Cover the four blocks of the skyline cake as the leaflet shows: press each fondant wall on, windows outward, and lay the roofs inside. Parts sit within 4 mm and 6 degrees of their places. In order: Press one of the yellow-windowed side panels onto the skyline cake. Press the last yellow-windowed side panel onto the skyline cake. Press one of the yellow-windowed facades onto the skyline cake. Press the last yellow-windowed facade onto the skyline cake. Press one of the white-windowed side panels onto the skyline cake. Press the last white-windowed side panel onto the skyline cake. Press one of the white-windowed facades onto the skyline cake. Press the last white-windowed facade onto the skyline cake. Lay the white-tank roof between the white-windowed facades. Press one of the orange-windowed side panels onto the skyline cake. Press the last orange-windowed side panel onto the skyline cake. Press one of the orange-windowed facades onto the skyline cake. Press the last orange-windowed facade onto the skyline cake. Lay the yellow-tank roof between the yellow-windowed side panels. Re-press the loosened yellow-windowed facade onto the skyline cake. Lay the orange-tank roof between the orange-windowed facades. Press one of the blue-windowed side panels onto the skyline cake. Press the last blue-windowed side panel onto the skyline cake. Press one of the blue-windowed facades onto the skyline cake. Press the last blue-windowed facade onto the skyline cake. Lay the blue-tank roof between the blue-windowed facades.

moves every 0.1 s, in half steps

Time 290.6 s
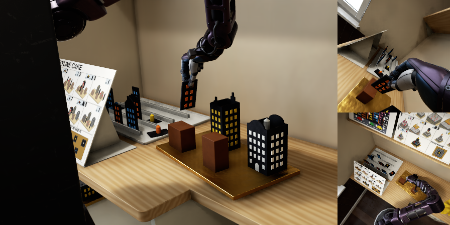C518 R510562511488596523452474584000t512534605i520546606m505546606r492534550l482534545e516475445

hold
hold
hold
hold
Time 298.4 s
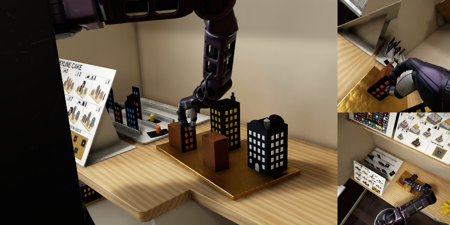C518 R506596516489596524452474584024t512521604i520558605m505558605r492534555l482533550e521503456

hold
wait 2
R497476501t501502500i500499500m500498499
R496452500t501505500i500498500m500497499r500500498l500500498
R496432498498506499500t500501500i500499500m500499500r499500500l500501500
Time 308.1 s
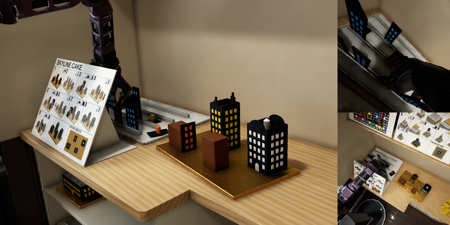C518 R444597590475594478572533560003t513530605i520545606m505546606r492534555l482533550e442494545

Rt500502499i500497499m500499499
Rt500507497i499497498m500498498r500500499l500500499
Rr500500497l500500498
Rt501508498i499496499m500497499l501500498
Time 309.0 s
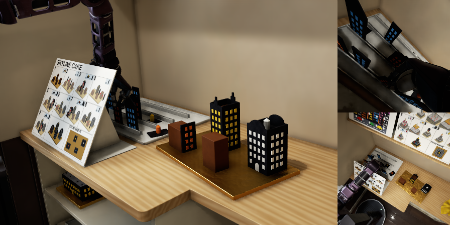C518 R444597590475594478572533560001t513531605i520545606m506545605r492534551l483533546e442494545

R497454501
R498442499501504498500
R496448498501508498500
R498454499505516496500
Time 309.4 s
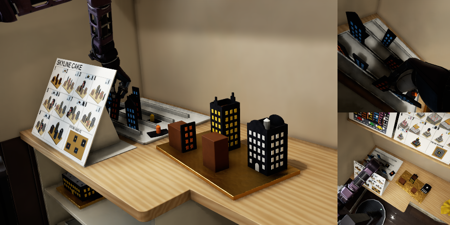C518 R444588591476595479574532559001t513532604i520544606m506545606r492535550l482534545e442487542

R498460499505524494500
R497458496505532489500
R496454495505538489500e502480483
R494450495506540488500
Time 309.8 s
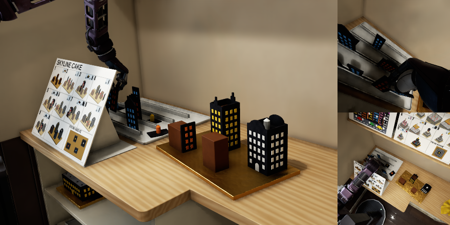C518 R444580591478597487586525544001t513532604i520544606m506545606r492535550l482534545e441482539

R495450497505540489500
R496452498505538487500
R497454501502538487500
R496458500502536487500
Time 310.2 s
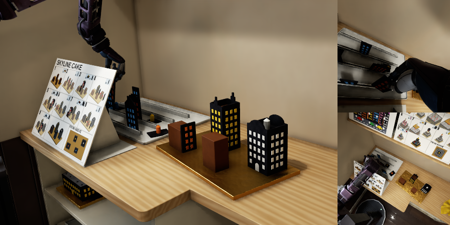C518 R444571591484599496596517521001t513532604i520544606m506545606r492535550l482534545e441478538

R496460500501534489500
R497466496501530489500
R502472492498526490500
R508478484498526490500e491486504
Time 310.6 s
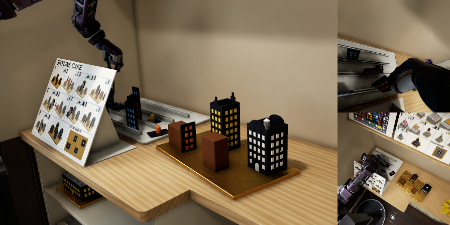C518 R444564591490600499600510500001t513532604i520544606m506545606r492535550l482534545e440477538

R515484476499526493500e487478504
R522488466500526491500e488476501
R528492458498526490500
R537496445497530489500
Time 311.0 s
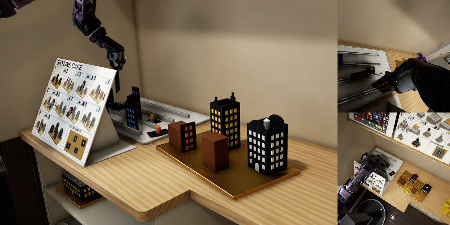C518 R449562585496600500598504483001t513532604i520544606m506545606r492535550l482534545e438473538

R547498434497534489500
R554498429495538488500
R560498427495538488500
R564500427493540487500
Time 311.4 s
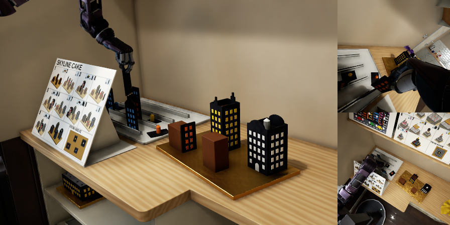C518 R458562574502600498593497463001t513532604i520544606m506545606r492535550l482534545e438469536

R566500428493540487500
R567500431491540487500
R569498432491540487500
R569498434490540488500
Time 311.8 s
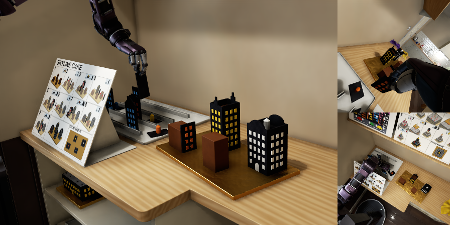C518 R474562558509599491577487437001t513532604i520544606m506545606r492535550l482534545e438470535

R568496438489538490500
R566498442489536490500
R561500446490534493500e506530519
R553500453492530494500
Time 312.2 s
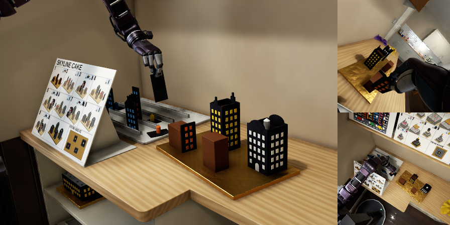C518 R488562546512598482558478422000t513532604i520544606m506545606r492535550l482534545e439474537

R544498462494524495500t502506498m499496498
R525498477496514495500
R510498489
hold
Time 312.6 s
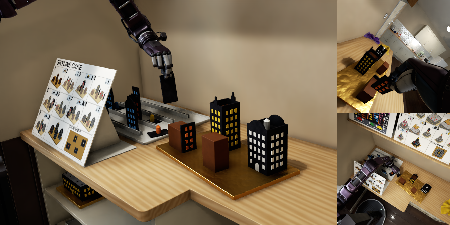C518 R494562541511597477549475416000t513532604i520544606m505545605r492535550l482534545e440477538

hold
hold
hold
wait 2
R495520502502502496500
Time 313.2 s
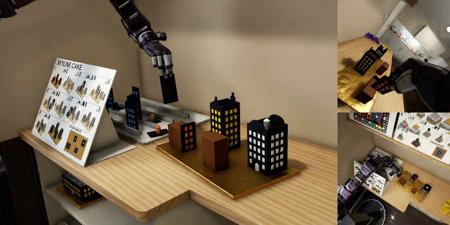C518 R494563541512597477549475416000t513532604i520544606m505545605r492535550l482534545e440477538

R492544503504504493500
R492568503
R495578502502502496500
R496580500
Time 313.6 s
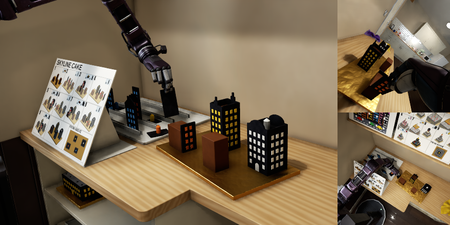C518 R494576542514597479546474415000t513532604i520544606m505545605r492535550l482534545e442486542

R496576500
R496566500
R496558500
R498544499
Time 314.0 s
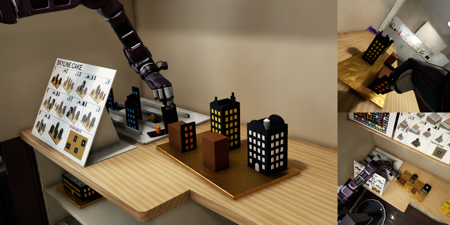C518 R493589542514597479546474415000t513532604i520544606m505545605r492535550l482534545e442497545

R498534499
R497518501
hold
hold
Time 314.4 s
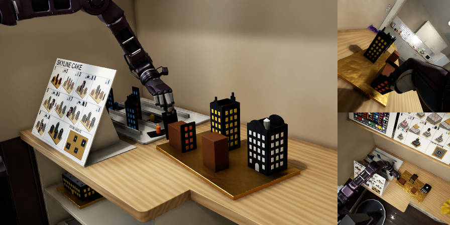C518 R493592542515597479546474415000t513532604i520544606m505545605r492535550l482534545e442502546

Rt500506498i499495498m500498499
hold
hold
hold
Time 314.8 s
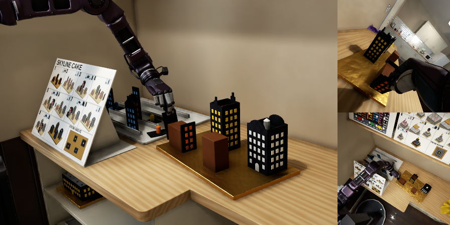C518 R493592542515597479546474415000t513531604i520543606m505545606r492535550l482534545e442502546

hold
hold
R505498496499508502500
R510496489498516504500
R512498486
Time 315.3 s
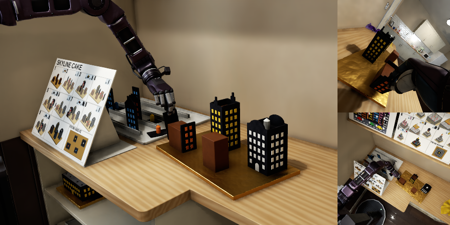C518 R495592541512597478542474413000t513531604i520543606m505545606r492535550l482534545e442503546

R509498482
R507502481
R506504483
R503508490
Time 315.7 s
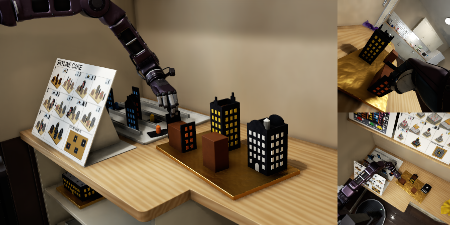C518 R497593538511597477540475412000t513532604i520544606m505545606r492535550l482534545e442505546

R500512496
R498512499
R498510499
hold
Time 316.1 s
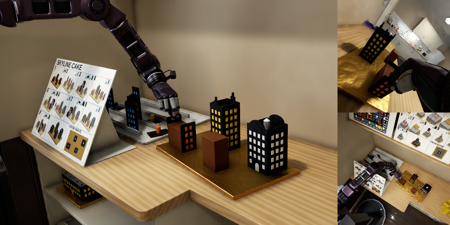C518 R497595537511597477540475412000t513532604i520544606m505545606r492535550l482534545e442507546

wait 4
Rt502506498m500496498
hold
hold
R496496500
R494492499
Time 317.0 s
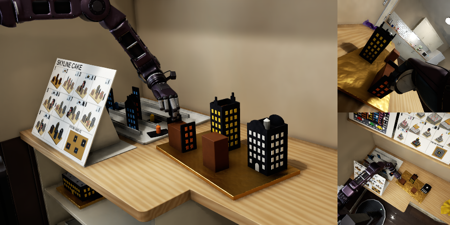C518 R497595537511597477540474412000t513532604i520544606m506545606r492535550l482534545e442507546

hold
R496492500500502500500
R497496501
R497500501
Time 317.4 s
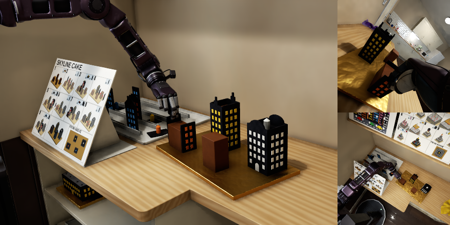C518 R497594537511597477540475412000t513532604i520544606m506545606r492535550l482534545e442506546

R497504501
R498504499
hold
hold
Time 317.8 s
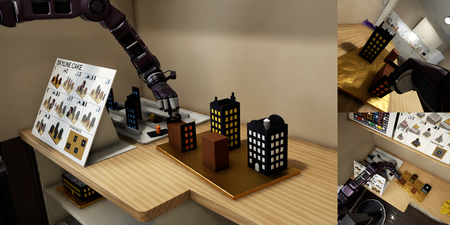C518 R497595537511597477540475412000t513532604i520544606m506545605r492535550l482534545e442507546

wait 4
R496496500
R496492500497500501500
R496490500
R497492501
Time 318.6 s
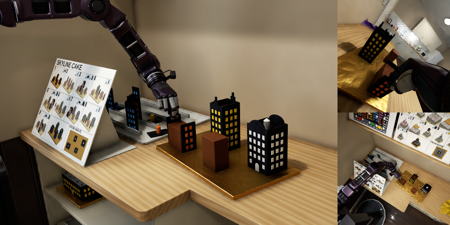C518 R497594537511597476540474412000t513532604i520544606m506545605r492535550l482534545e442507546

R497498501
R497502501
R497504501
R497504501
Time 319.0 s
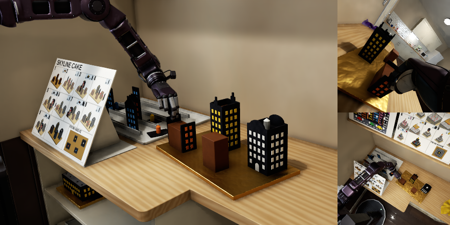C518 R497595537510597476540474412000t513532604i520544606m506545605r492535550l482534545e442507547

hold
hold
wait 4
R497498496
R498498495
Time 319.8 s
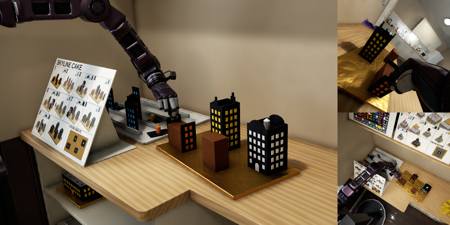C518 R497595537511596476540474412000t513532604i520544606m506545605r492535550l482534545e442508547

R499496493501500498500
R499498493
R500498496
R500498496
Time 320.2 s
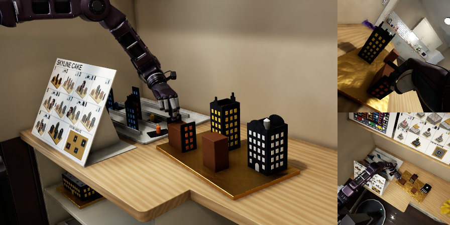C518 R497595536511597477540474412000t513531604i520543606m506545605r492535550l482534545e442507546

R500498496
R501498494
hold
hold
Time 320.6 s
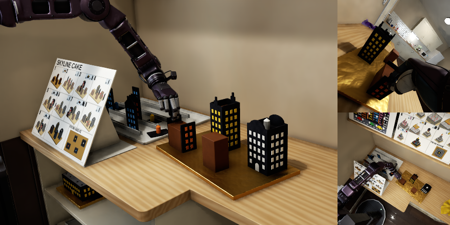C518 R498595536511597477540474412001t513530604i520542605m506544605r492535550l482534545e442507546

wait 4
Rt501504499i500499499m500499499
R499500497t500501500i500501500m500501500
R498500499t500498500i500502500m500502500
Rt500496500i500504500m500505500
Ri500504500
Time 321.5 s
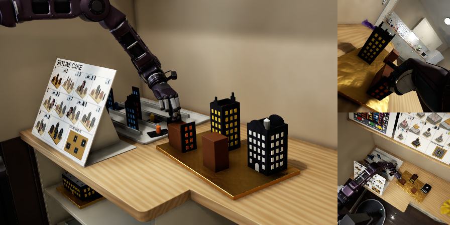C518 R498595536511597476540474412005t512527605i520544605m506546605r492535550l482534545e442508546

hold
R496498500i500504500m500503500r500500501
Ri500507501m500505501r500499502l500499502
Rr500499504l500499503
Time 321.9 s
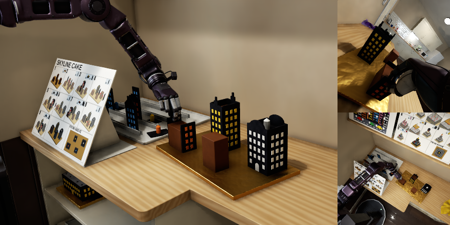C518 R498595536511597476540474412013t512525605i520550605m506551605r492534551l482534546e442508546

Ri500504500l500499503
Ri500502500r500500503l500500503
Rt500496500i500505500m500504500
Ri500504500
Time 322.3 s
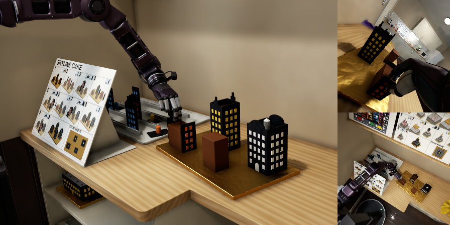C518 R498595536511597476540474412020t512523605i520556606m506555606r492534555l482533550e442507546

Rr500500501
hold
hold
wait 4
R497476501t500501500i500499500m499499500
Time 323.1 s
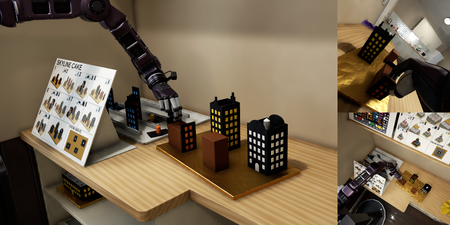C518 R498595536511597476540474412023t512521605i520557605m506557606r492534555l482533550e442507546

R496456503
R496446500502504501500
R496452498504510502500
R498458499507520504500
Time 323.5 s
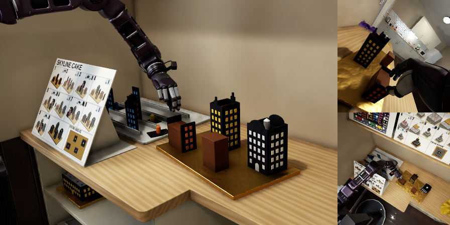C518 R497586536509597478536476410022t512522605i520556605m505556606r492534555l482533550e442500545

R499464502507526504500
R495472502507526504500
R489476503508526502500
R480480508508526502500
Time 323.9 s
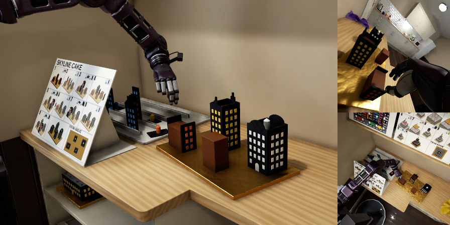C518 R497581536504598481522480404022t512522605i520556605m505556606r492534555l482533550e443497544

R471484512508526502500
R460490520508528502500
R452494527511530501500
R440498534511534501500
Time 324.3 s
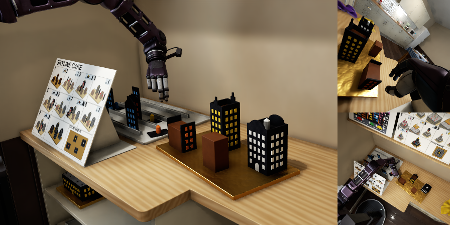C518 R490579541500599487502487401022t512522605i520556605m505556606r492534555l482533550e442494544

R428498540512536499500
R423500541512538499500e503486490
R424498542514540498500
R424498542514540498500
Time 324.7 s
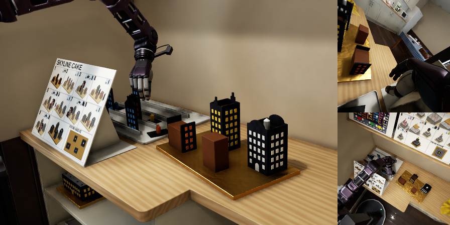C518 R476579549499600496476496403022t512522605i520556605m505556606r492534555l482533550e443490542

R425498545513540497500
R428498549513540497500
R432498550512540495500
R434498554512540495500
